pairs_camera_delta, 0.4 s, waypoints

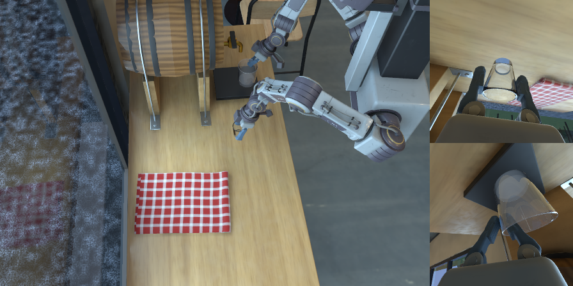R 148 -324 1702, -50 39 77, -33 74 -59, 3. L 89 -50 1574, -32 52 79, 6 85 -53, 53. Base. Camera 1391, 0 -52 -85

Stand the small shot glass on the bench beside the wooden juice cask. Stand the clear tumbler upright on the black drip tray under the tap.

R: position x=-35 y=-5 z=+18 rotation rx=+0.0 ry=-0.3 rz=+0.3 grip=+22 | L: position x=+6 y=-17 z=+54 rotation rx=+0.3 ry=-0.7 rz=-0.4 grip=+17 | base forward=+0 left=+0 turn_left=+0.0
